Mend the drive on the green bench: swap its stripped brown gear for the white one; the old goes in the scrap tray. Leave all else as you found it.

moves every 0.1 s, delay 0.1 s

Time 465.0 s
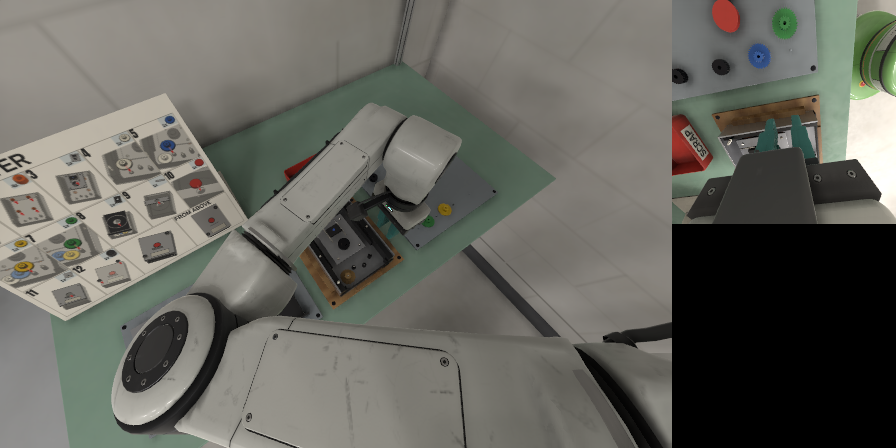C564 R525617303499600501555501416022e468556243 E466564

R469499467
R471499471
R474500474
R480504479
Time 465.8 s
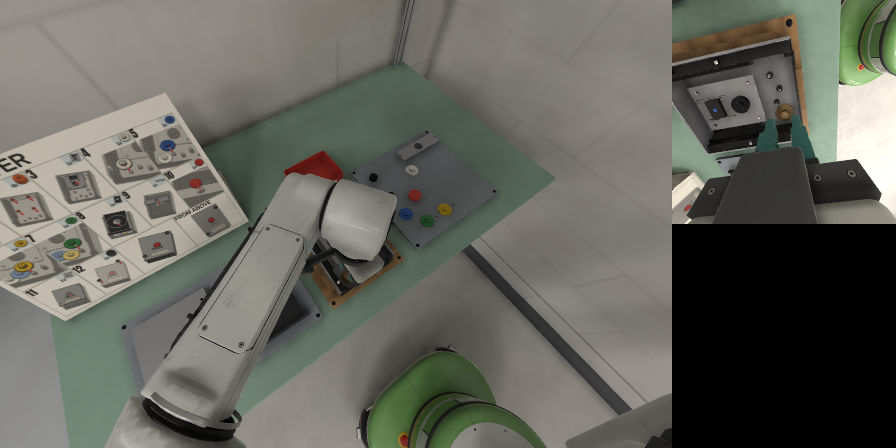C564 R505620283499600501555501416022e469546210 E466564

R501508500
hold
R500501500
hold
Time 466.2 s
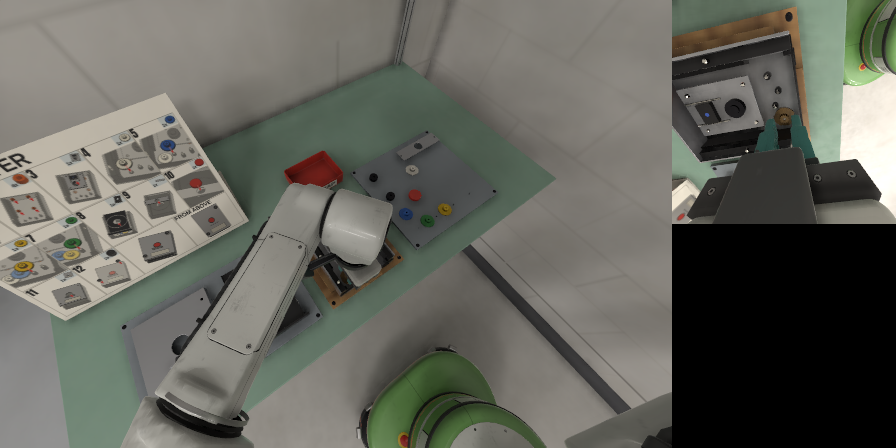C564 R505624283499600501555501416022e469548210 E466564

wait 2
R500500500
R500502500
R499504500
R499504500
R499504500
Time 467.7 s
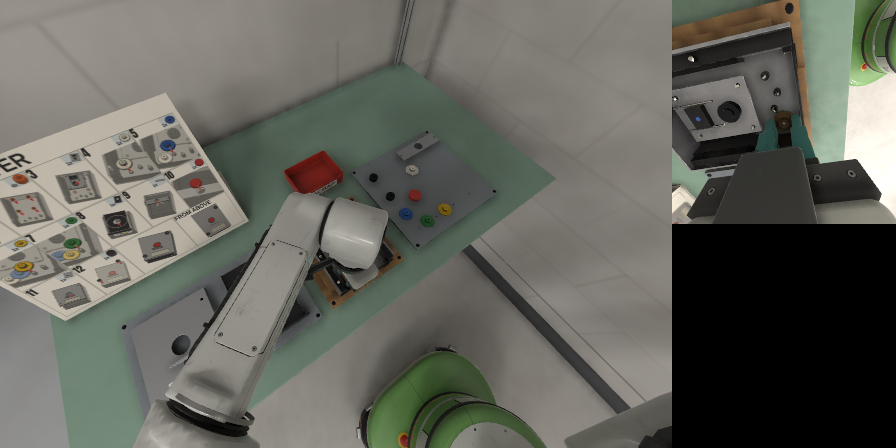C564 R505628282499600501555501416022e470550210 E466564

R501502500
R500501500
R500501499
R500501500
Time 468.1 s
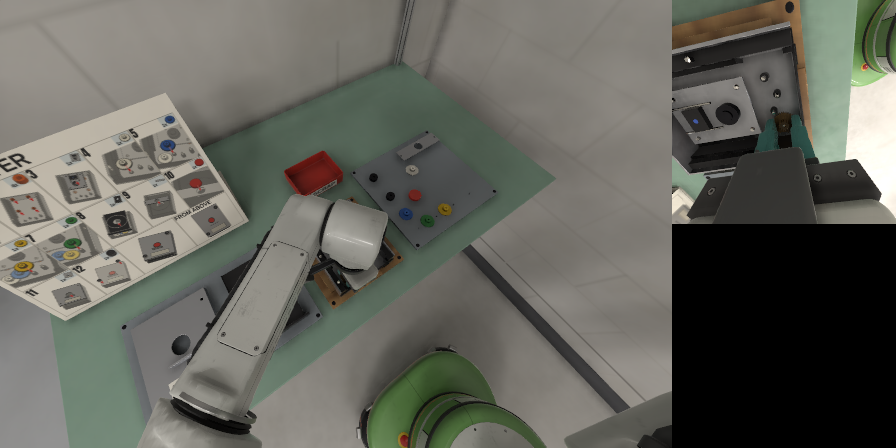C564 R505629282499600501555501416022e470551210 E466564

R500501500
R500502500
hold
hold
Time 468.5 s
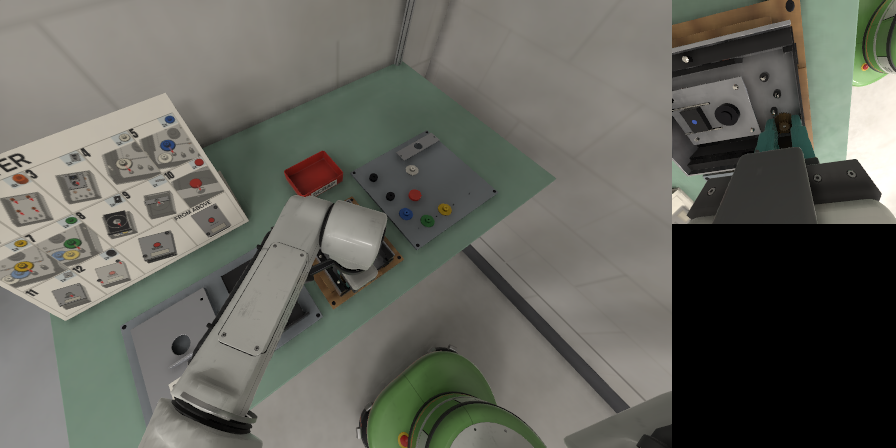C564 R505630282499600501555501416022e470551210 E466564

hold
R500500500500500500494
hold
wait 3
R500500500500500500494
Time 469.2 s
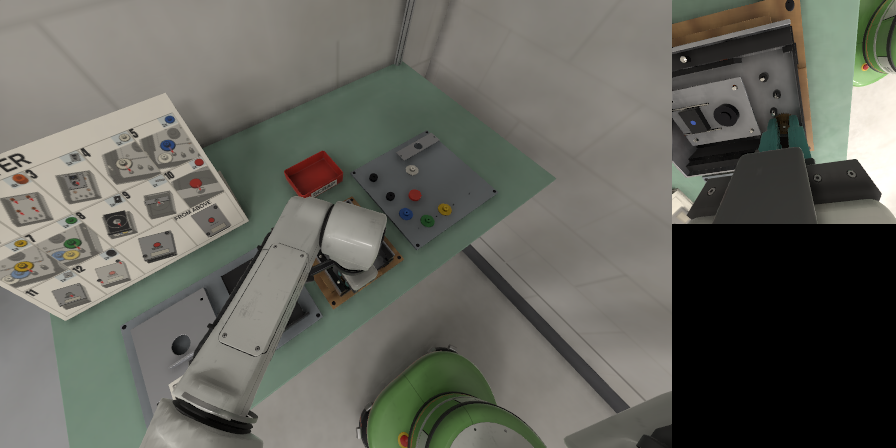C564 R505630282499600501555501416016e470551210 E466564

hold
R500500500500500500496
hold
R500500500500500500496
R500500500500500500504
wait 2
R500499500
hold
R501498500
R501497499
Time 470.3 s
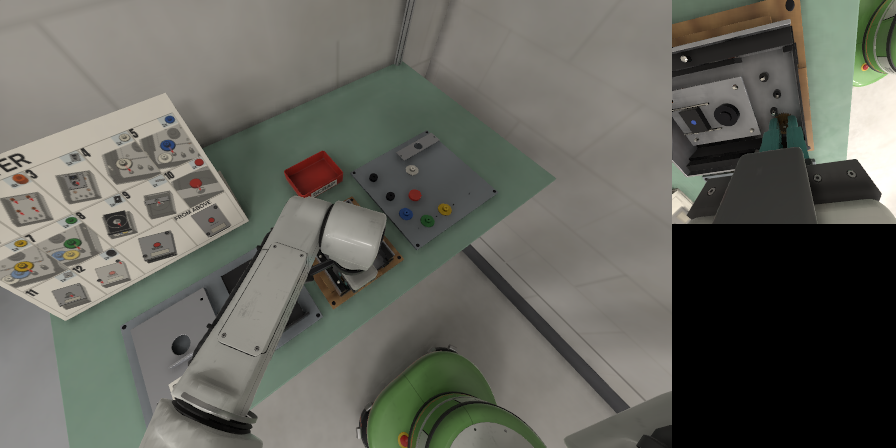C564 R505630282499600501555501416012e470551210 E466564

R501497500
R501497500
R501497500
R500497500
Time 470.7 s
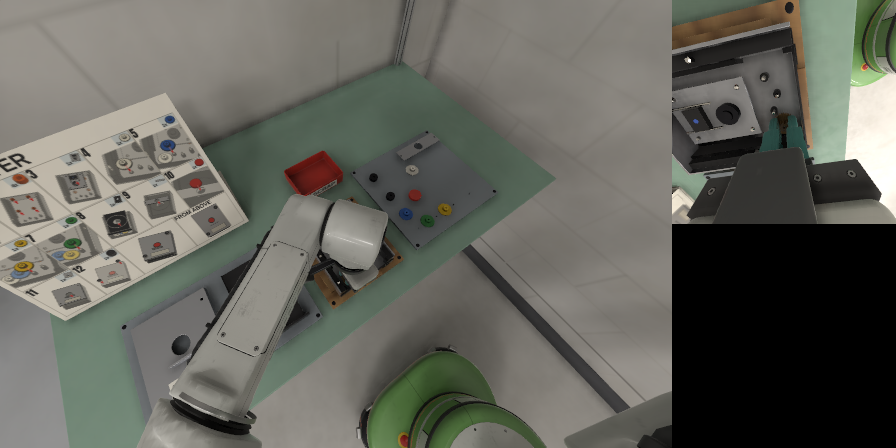C564 R505629282499600501555501416012e470551210 E466564

R500497500
R500497500
R500497500
hold
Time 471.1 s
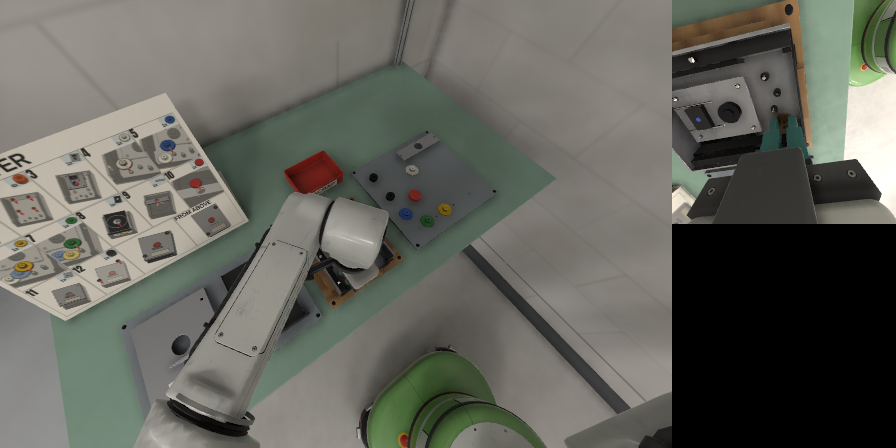C564 R505628282499600501555501416012e470550210 E466564

R500497500
R500495500
R500494500
R500495500
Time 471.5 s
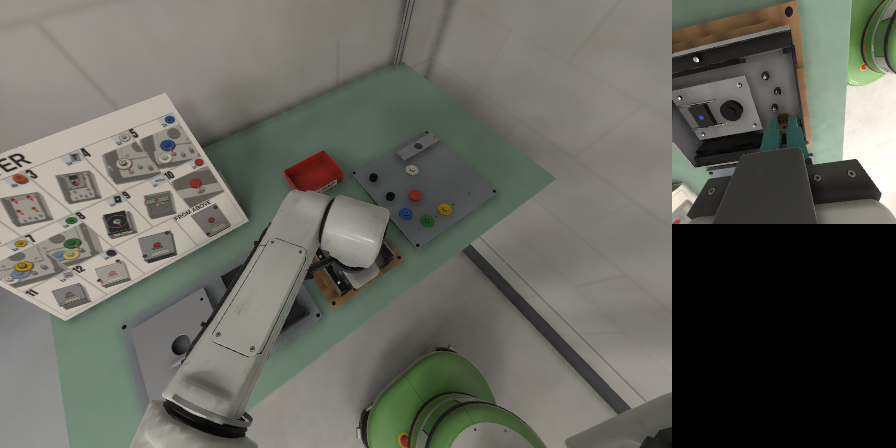C564 R505626282499600501555501416012e470549210 E466564

R500495500
R500494501
R500494501
R500494500
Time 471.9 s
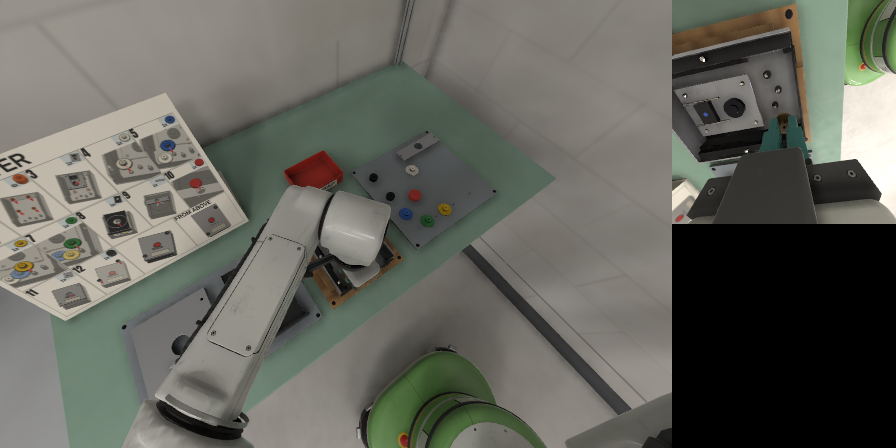C564 R505624283499600501555501416012e469548210 E466564

R500496499
hold
hold
R499495502
R498490504
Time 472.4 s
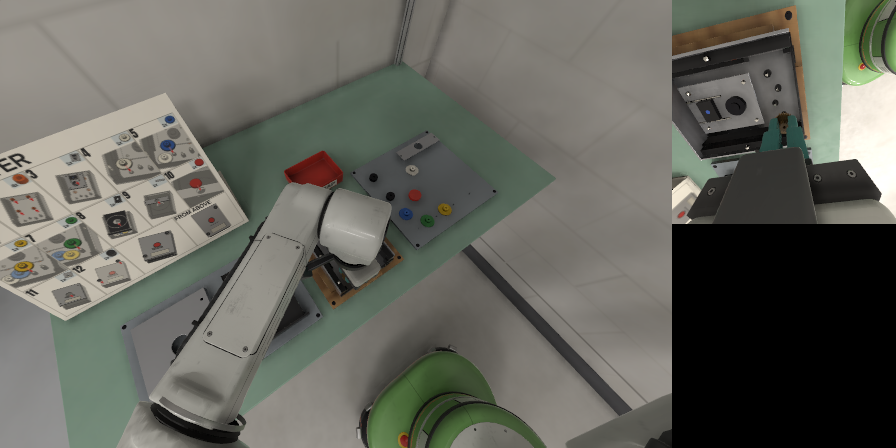C564 R505623282499600501555501416012e469547210 E466564

R497485508
R496483513
R493487522
R490493532
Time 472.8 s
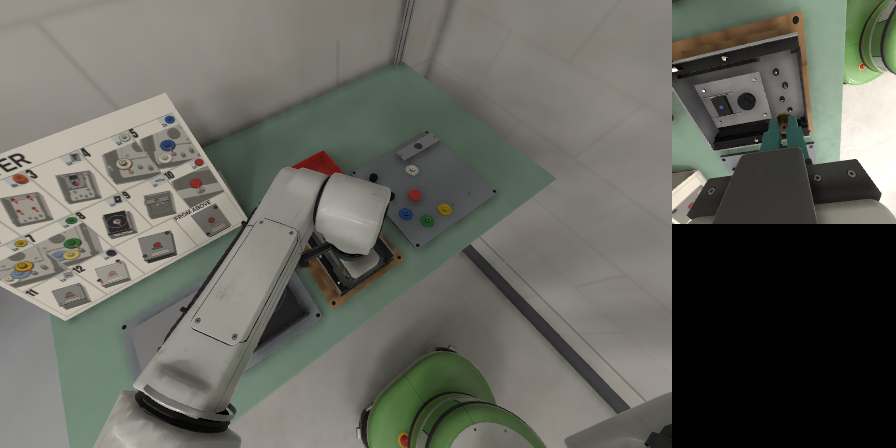C564 R503617286499600501555501416012e468545213 E466564

R488498540
R486501544
R486502546
R487501547
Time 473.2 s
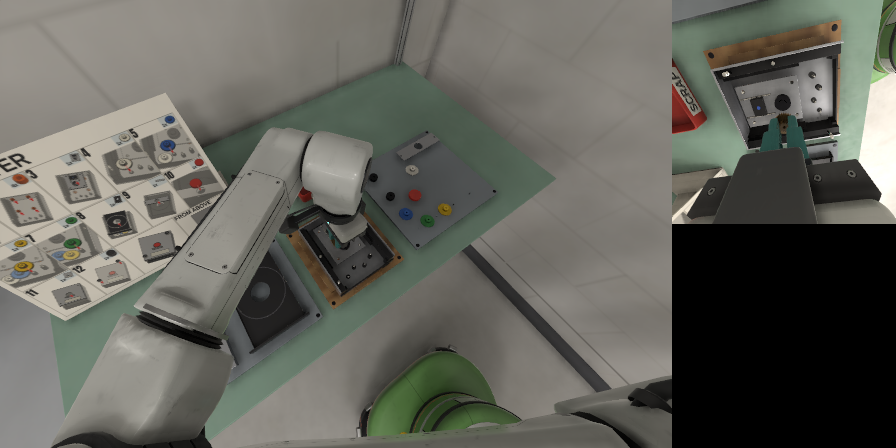C564 R499616301500600500555500416012e465546227 E466564

R488500546
R487500546
R486501546e502498540
R486501547e504497540
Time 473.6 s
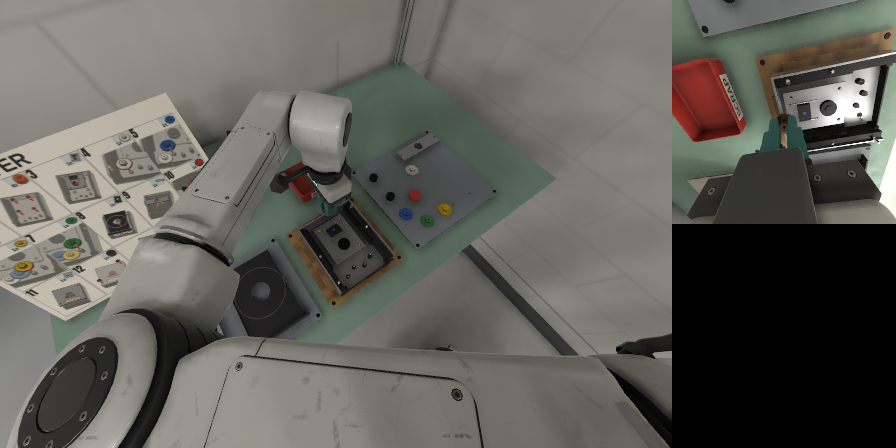C564 R493616320500600500555500416012e464547244 E466564

R485500546e505497539
R485500544e507498537
R487504539e509500534
R490509534e510502529
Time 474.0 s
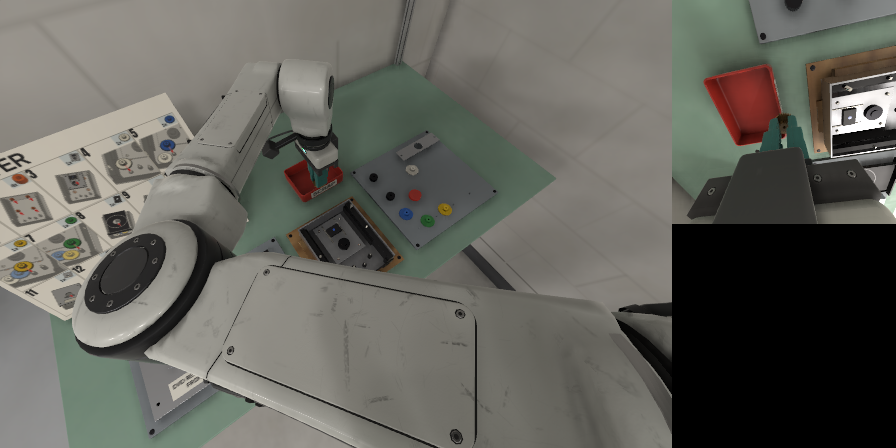C564 R487617340500600500555500416012e467546261 E466564

R494517521
R497523510
R499524502
R499520501
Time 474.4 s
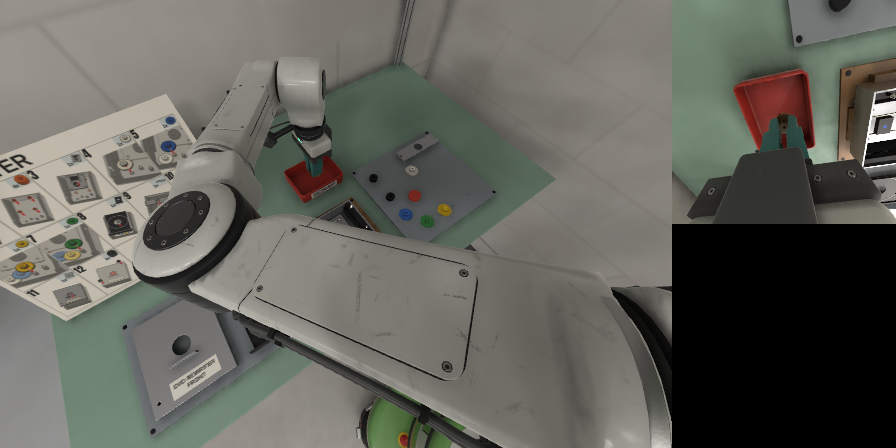C564 R485624349500600500555500416012e471549270 E466564

R500515500
R500510500
R500505500
hold
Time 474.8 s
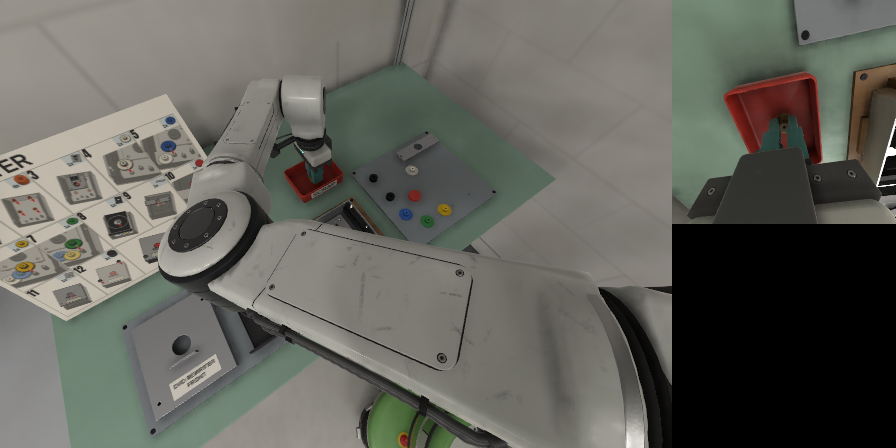C564 R485631350499600500555501416012e472553271 E466564

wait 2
R500500500
hold
R500501500
hold
R500501499
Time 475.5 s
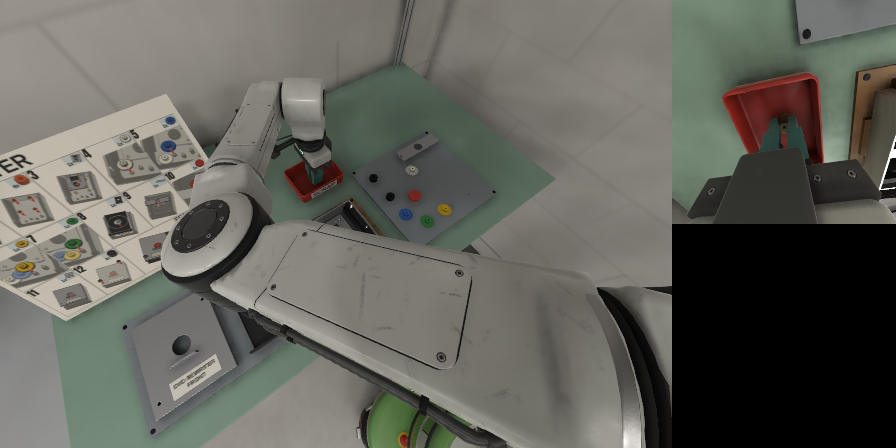C564 R484631350499600501555501416012e472553271 E466564

R500501499
R500501499
R500501500
R500502500
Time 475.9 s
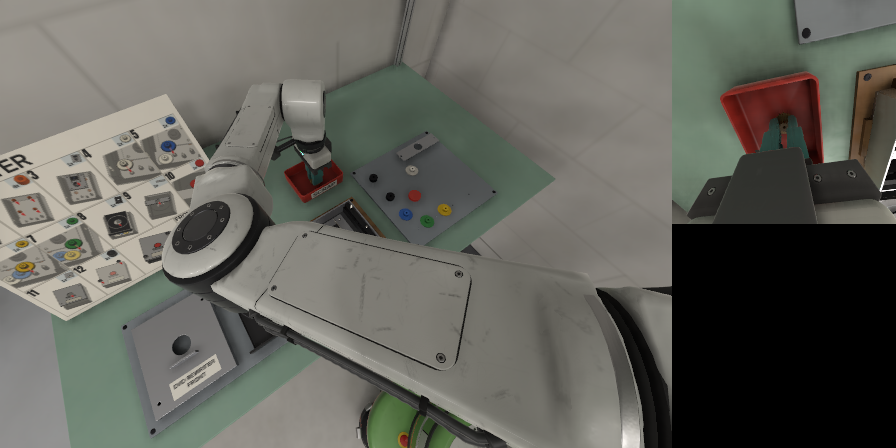C564 R484632350499600501555501416012e472554270 E466564

hold
R500500500
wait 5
R500500500500500500514
R500499500500500500511
hold
hold
hold
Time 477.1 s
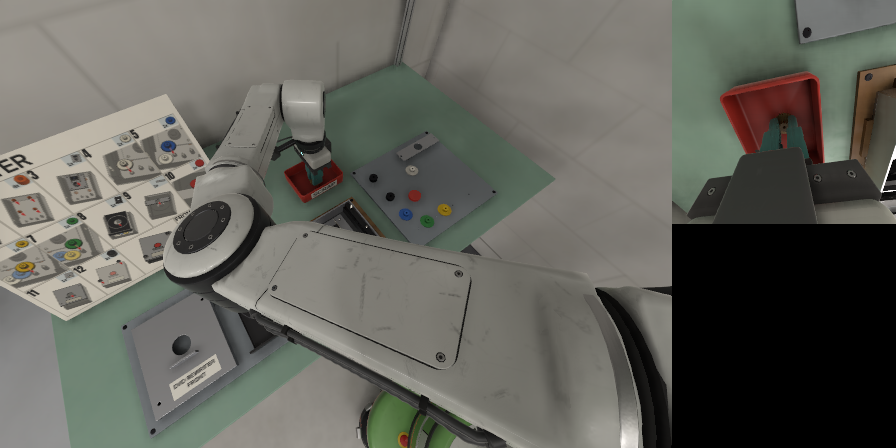C564 R484632350499600501555501416015e472554271 E466564

hold
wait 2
R500494500
R501489500
R501482499
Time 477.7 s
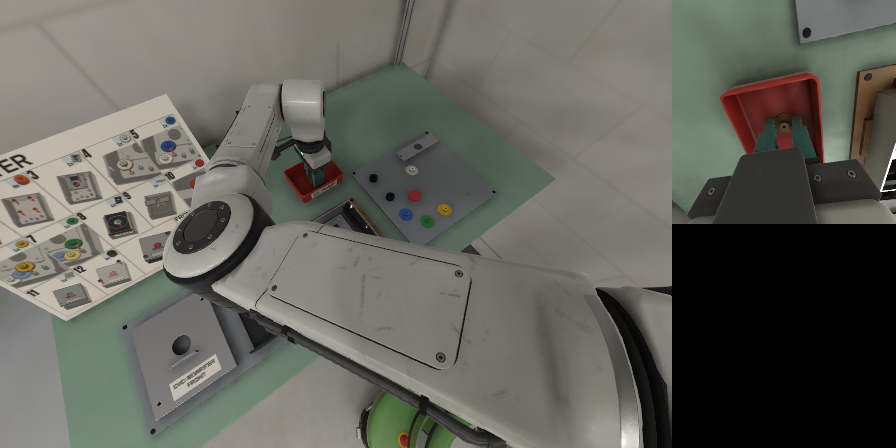C564 R484631350499600500555501416023e472553270 E466564

R502477499
R509474500
R519475502500501500500
R533484504500502500500
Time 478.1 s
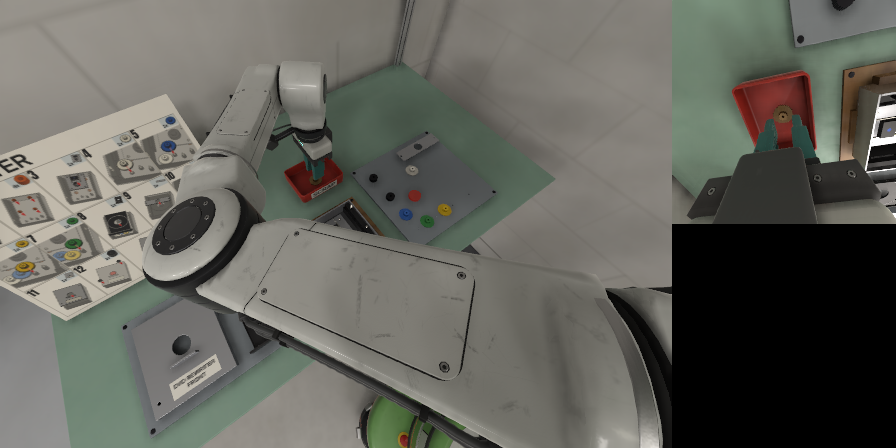C564 R486623350499600501555501416023e471550270 E466564

R543493506500503500500e505497516
R549498506499503500500
R550498505499503500500
R551499504
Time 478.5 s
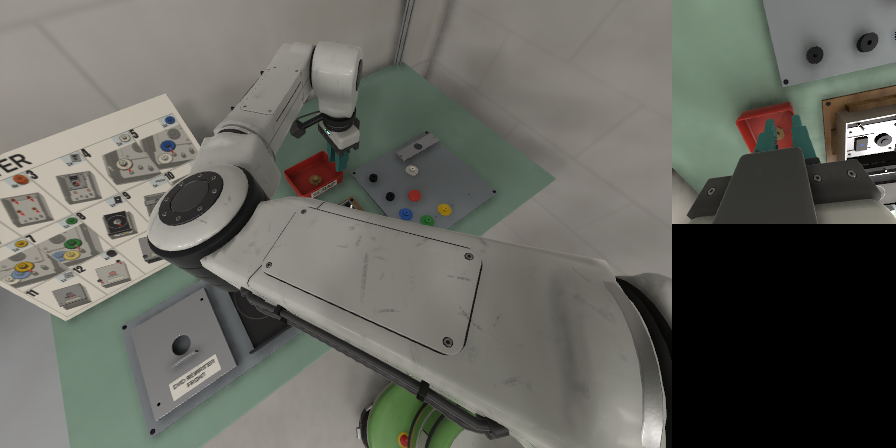C564 R502618352499600501552501414023e472548276 E466564

R551500505500502499500
R551499505500503500500e515502524
R550499504500503500500e517501526
R549499505500503500500e518502526
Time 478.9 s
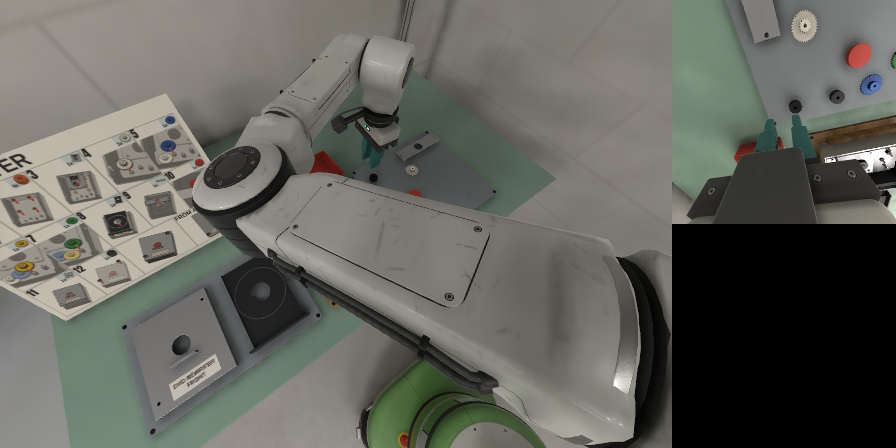C564 R523618353499600500549500413023e478550285 E466564

R547500505500503499500e519504525
R543500505
R537501504500502500500
R529507503
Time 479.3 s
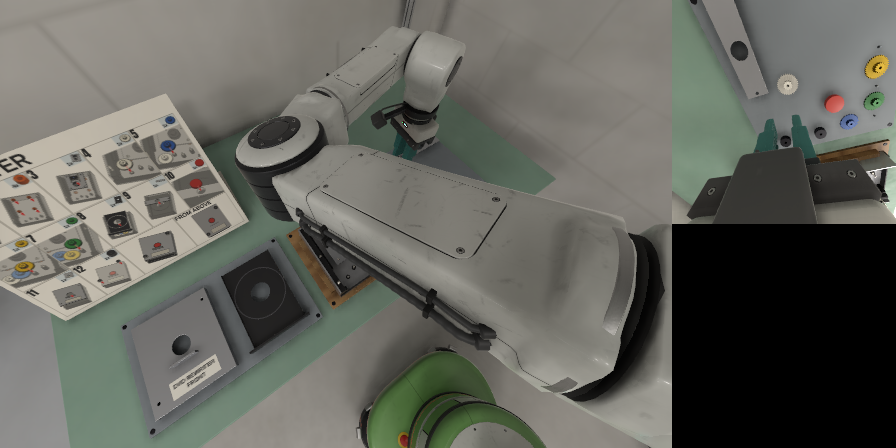C564 R543618355500600500545500411023e486551296 E466564

R520513502500501500500
R510517501
R503516501
R500512500
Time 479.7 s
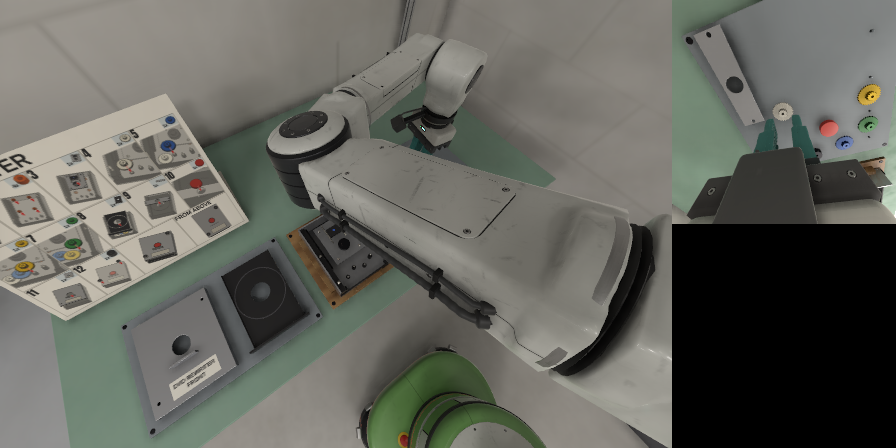C564 R552622356499600500544500410023e492554300 E466564

R500508500
R500504500
hold
hold
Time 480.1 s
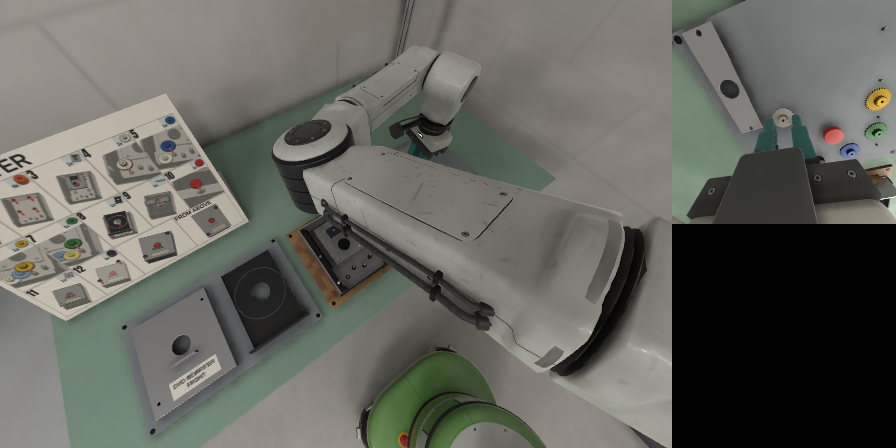C564 R552626356499600500544500410023e493557300 E466564

R500500500
R500501500
R500503500
R500504500
R500504501
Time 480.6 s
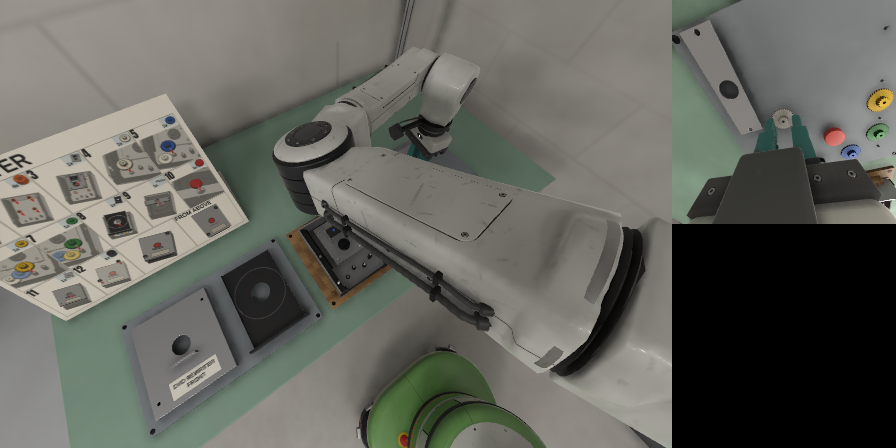C564 R552627356499600500544500410023e493557300 E466564

R500504501
R500504500
R500504500
R499503500
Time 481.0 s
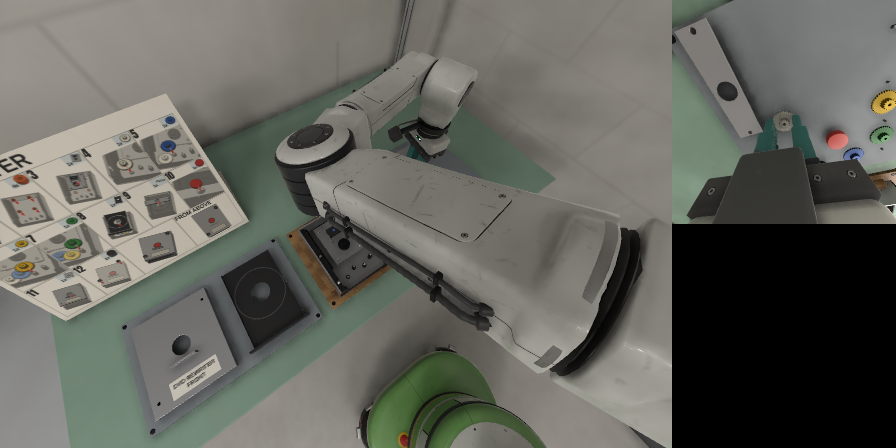C564 R551629357500600500544500410023e493558300 E466564

R500502500
R500502499
hold
R500501500
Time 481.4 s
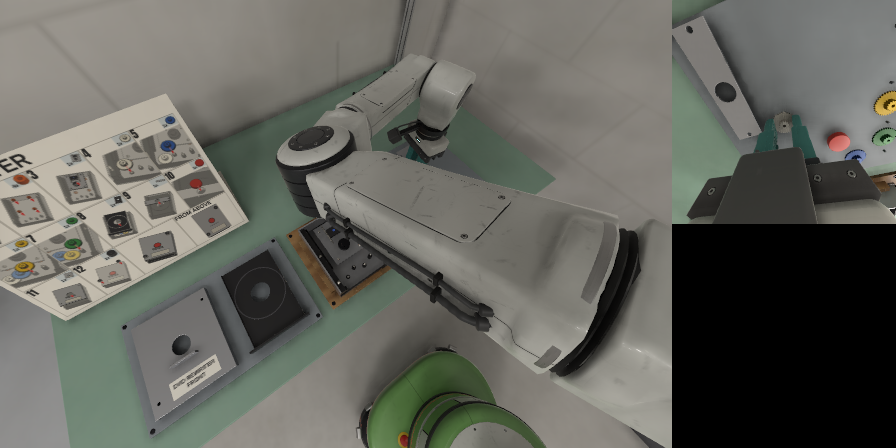C564 R551630357500600500544500410023e494558299 E466564

R500501500
R500502500
hold
R500501500
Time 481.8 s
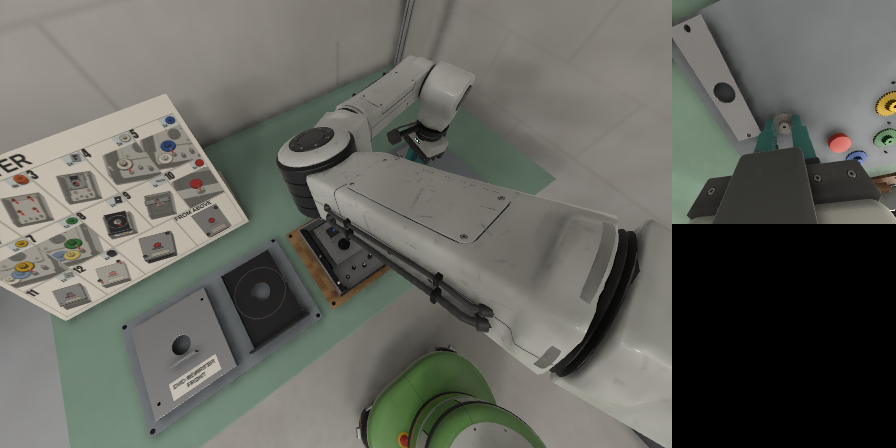C564 R551631357500600500544500410023e494559299 E466564

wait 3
R500500500500500500494
hold
R500500500500500500494
hold
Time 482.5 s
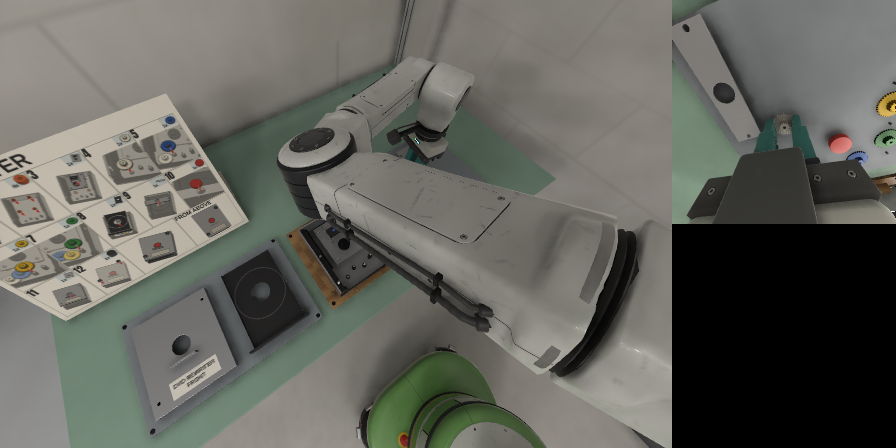C564 R551631357500600500544500410023e494559299 E466564

R500500500500500500494
hold
R500500500500501500495
Re499496501
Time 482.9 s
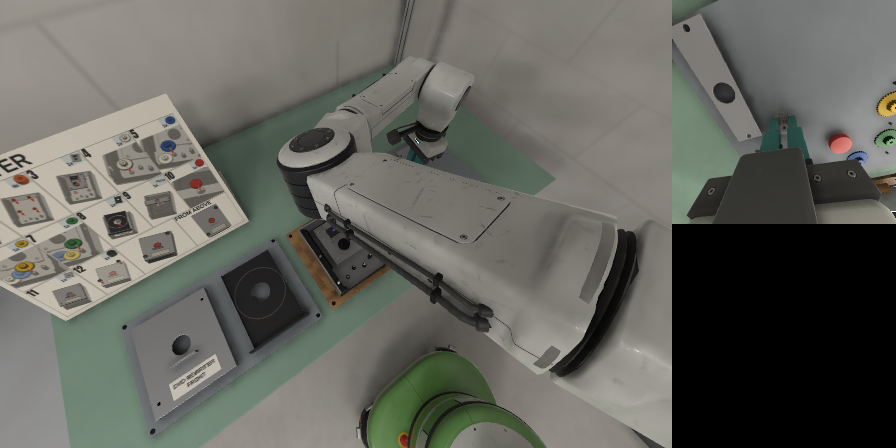C564 R551631357500600500544500410013e494559299 E466564

R500500499500500500500
hold
hold
hold
R500496500
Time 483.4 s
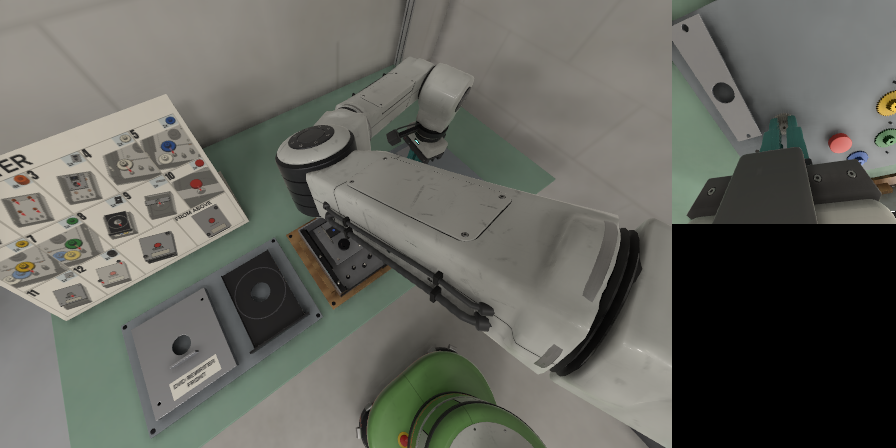C564 R551631357500600500544500410012e494558299 E466564

R500491501
R500483501
R500478499
R497473495
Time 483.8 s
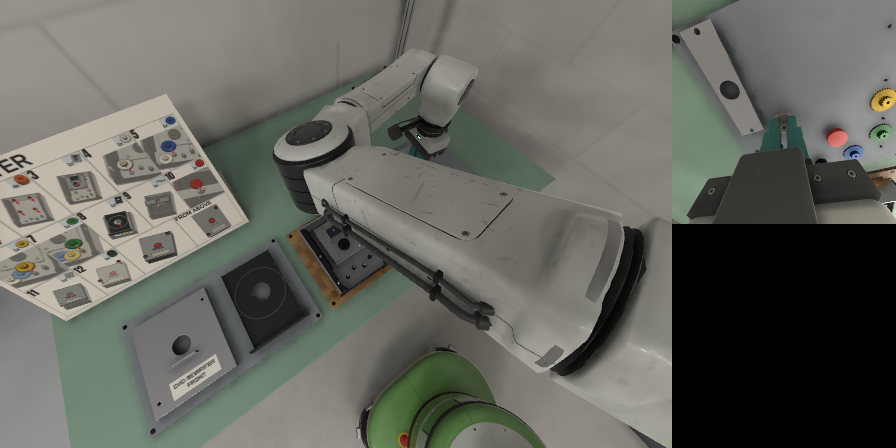C564 R551627357500600500544500410012e493557300 E466564

R493473490
R485481478500499500500
R479490467500498500500e474495472
R476496461500498500500e472497465
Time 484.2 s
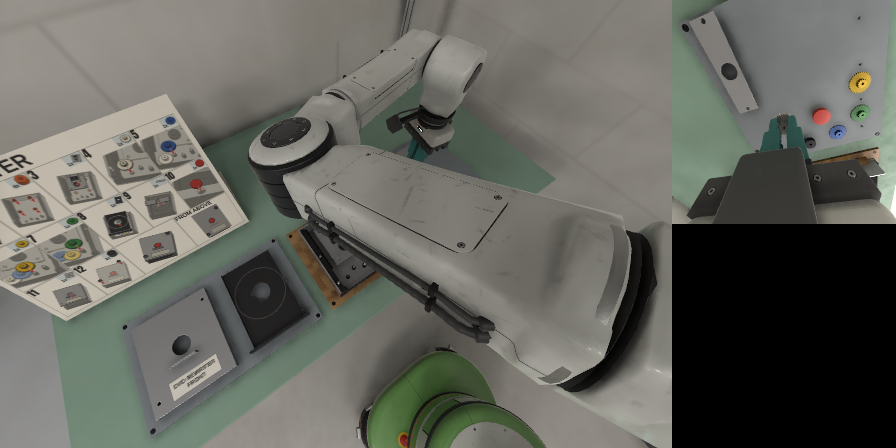C564 R547618350500600501544501410012e488553296 E466564

R477497460499498500500e474498463
R476499459499498500500e476499460
R475499459499498500500
R475499458499498500500
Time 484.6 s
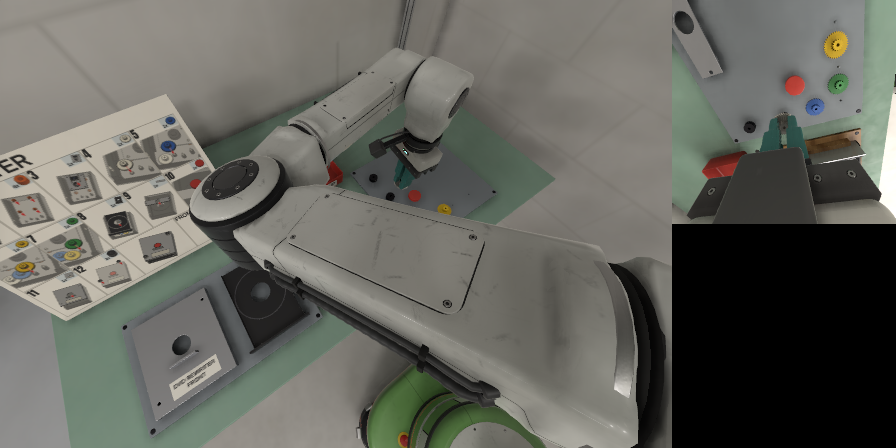C564 R537617334500600501547501412012e477552281 E466564

R475499458500498500500
R476499459500498500500
R476500461499498500500
R476500462499498500500e488490453
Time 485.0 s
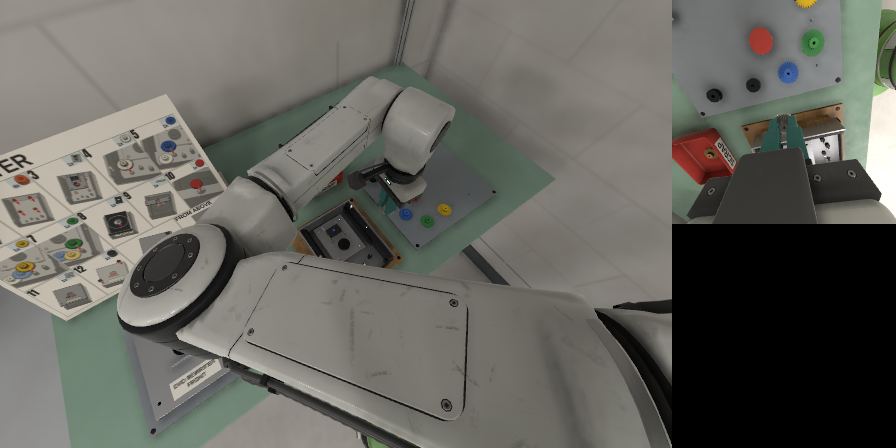C564 R526616317500600501550501413012e468551261 E466564

R475499461499498500500
R476498461500498500500
R476499461500498500500
R477499462
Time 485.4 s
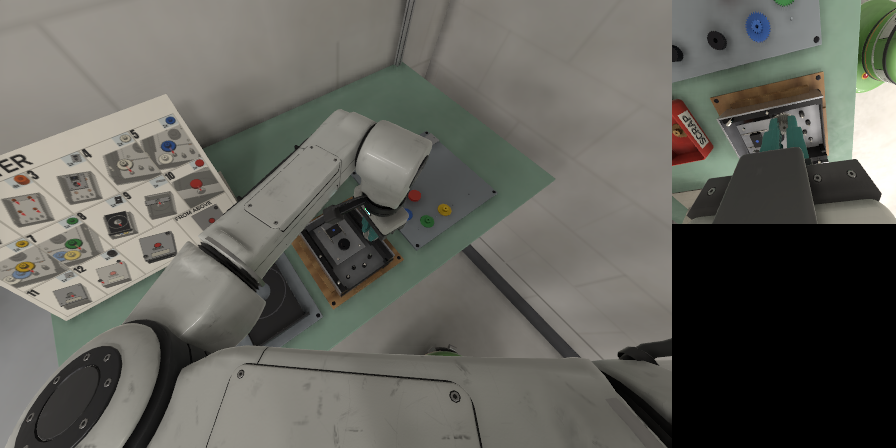C564 R516616301500600501552501415012e464547240 E466564

R478499463499498500500
R479501467
R482505473500498500500
R488512482
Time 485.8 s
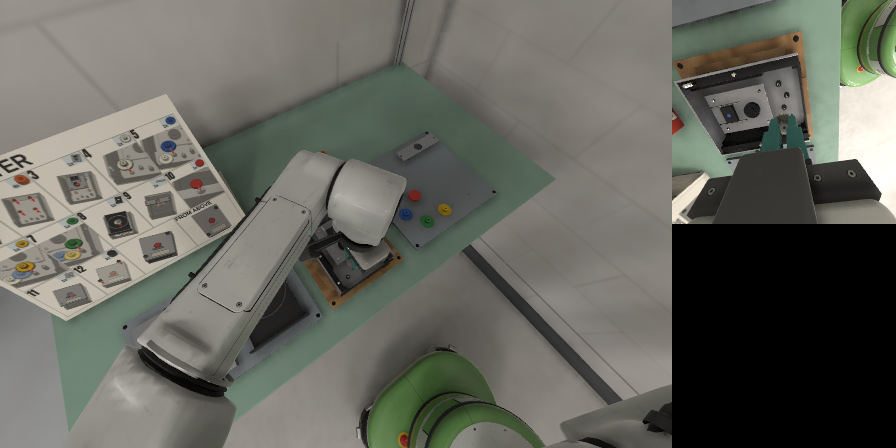C564 R507617286500600500554500416012e465542219 E466564

R495518491
R498519497
R500517499
R500512500
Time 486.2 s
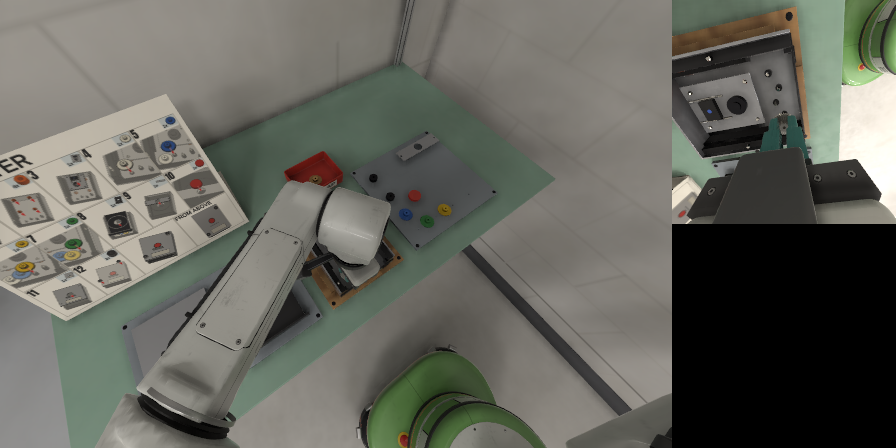C564 R504624283500600501555501416012e468544211 E466564

R501508500
R500504500
hold
hold
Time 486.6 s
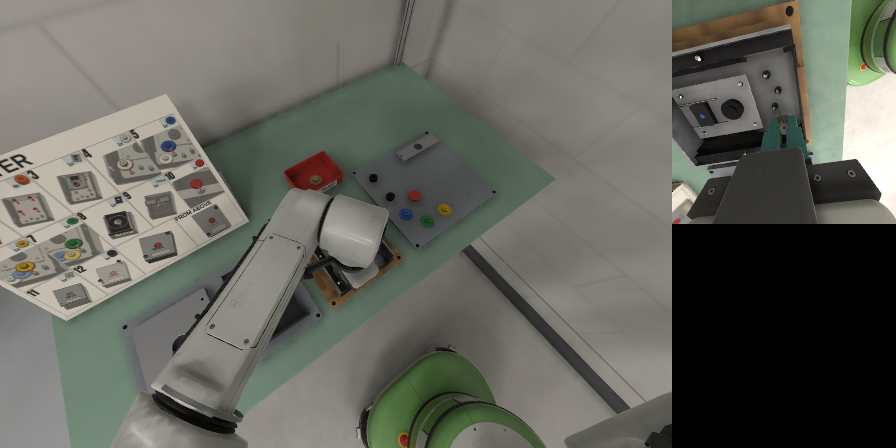C564 R504627283500600501555501416012e468546212 E466564

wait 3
R501501500
hold
R501502499
hold
R500501500
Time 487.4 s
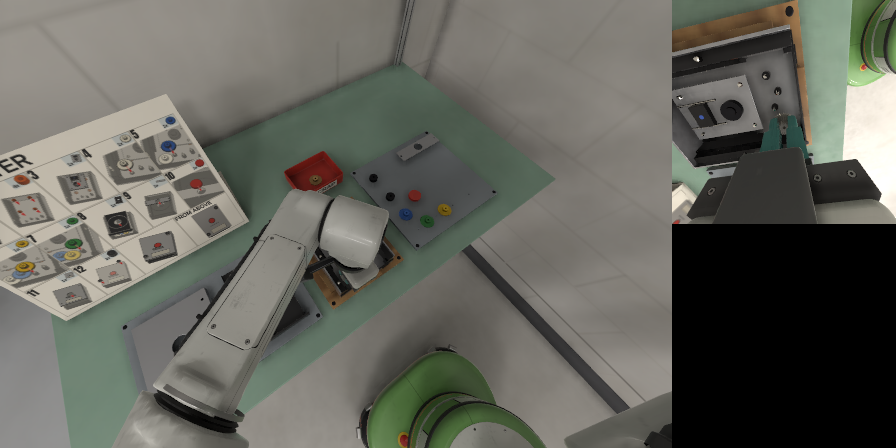C564 R505627282500600501555501416012e468546212 E466564

hold
R500501500
hold
hold
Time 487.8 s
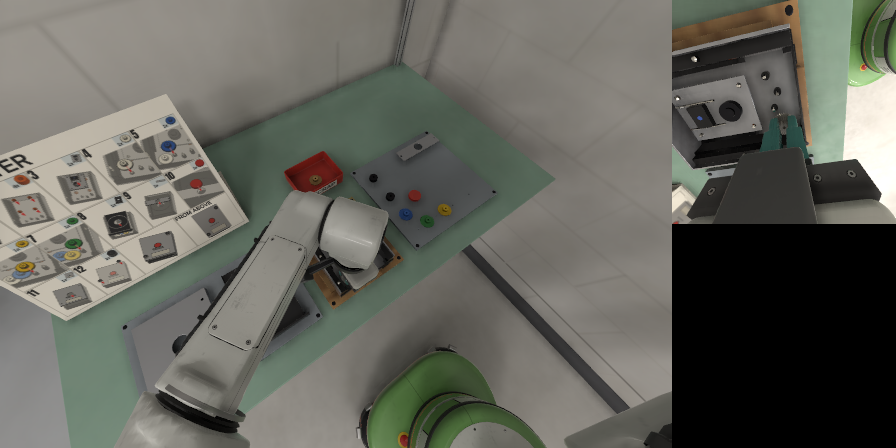C564 R505628282500600500555501416012e468547212 E466564

R500500500
R500501500
hold
R500501500
hold
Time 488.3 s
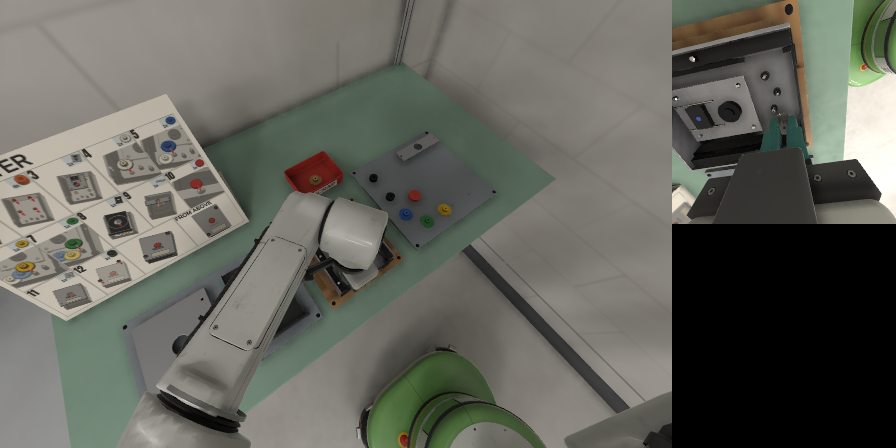C564 R505628282500600501555501416012e468547212 E466564

hold
R500500500
R500501500
hold
hold
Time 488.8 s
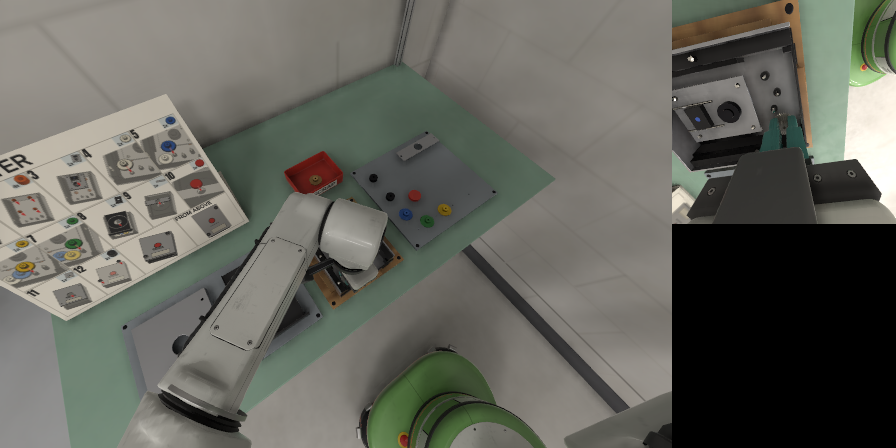C564 R505629282500600501555501416012e469547212 E466564

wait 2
R500501500
hold
R500501500
R500502499
hold
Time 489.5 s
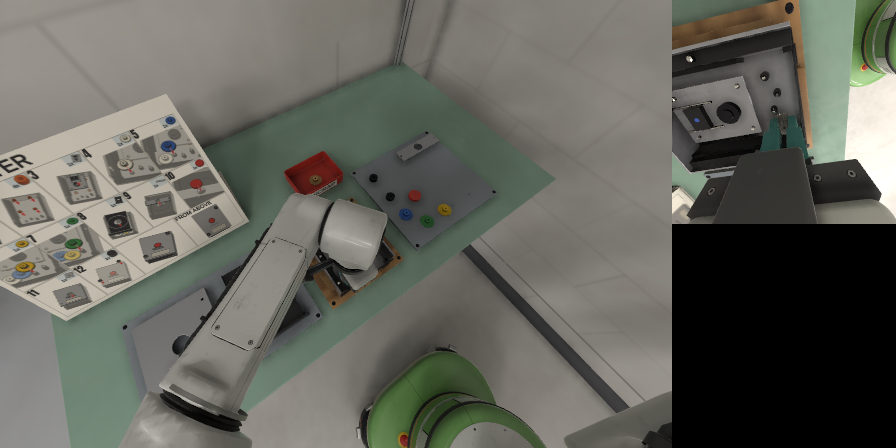C564 R505629282500600501555501416012e469547212 E466564

R500502499
hold
R500502499
hold
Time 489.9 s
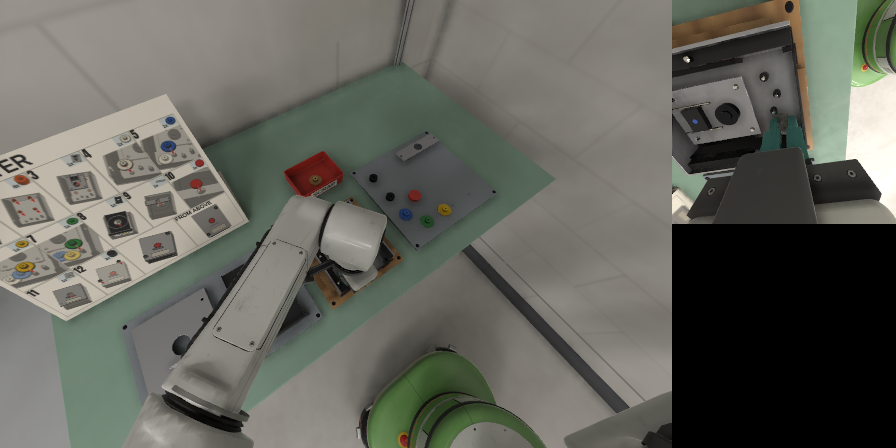C564 R505630282500600501555501416012e469548211 E466564

R500502500
R500502500
R500502500
R501502500
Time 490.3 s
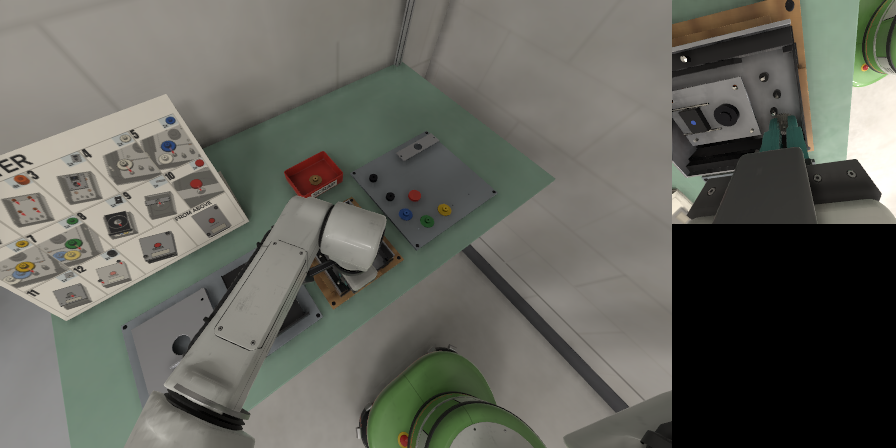C564 R505631282500600501555501416012e469548212 E466564

hold
R500500500
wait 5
R501500500500500500514
R501499500500500500510
hold
hold
hold
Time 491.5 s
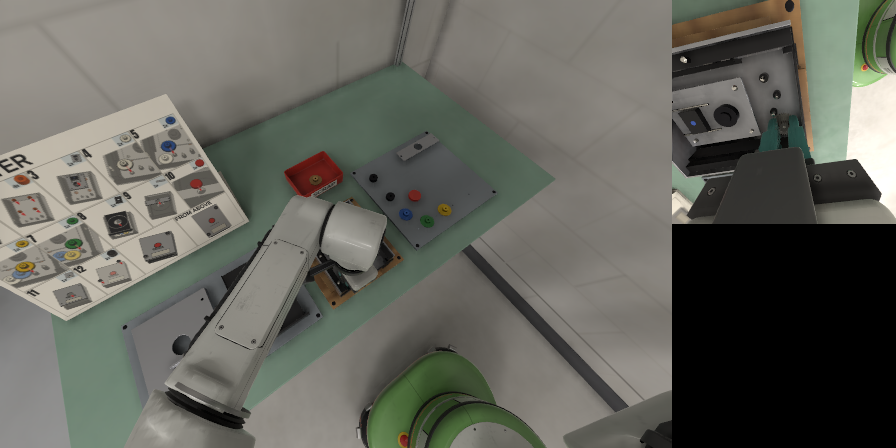C564 R505631282500600500555501416020e469548212 E466564

hold
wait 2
R500495500
R500490500
R500482500
